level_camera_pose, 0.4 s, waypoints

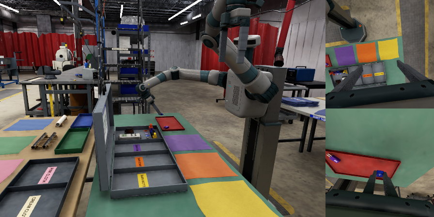R -19 466 1726, 58 81 12, -21 0 98, 24. L 252 11 821, 0 100 0, 19 0 -98, 128. Base. Camera 537, 0 24 97, 100 -2 0
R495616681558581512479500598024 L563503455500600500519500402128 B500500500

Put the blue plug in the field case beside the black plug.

R494607655516599503480500598020
